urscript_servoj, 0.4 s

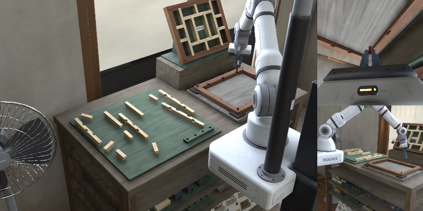R joints 40 46 86 -3 33 15, 612 -441 119, 15 -19 -97, 80 60 0, 9. Torso joints 588. Camera -490 996 996, 65 -53 -54, -63 -78 1
servoj([0.7024, 0.7964, 1.4965, -0.0515, 0.5783, 0.2671])
rq_move(235)
set_torso([0.588])

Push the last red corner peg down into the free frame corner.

servoj([0.7734, 1.0173, 1.0621, 0.0350, 0.7801, 0.0215])
rq_move(255)
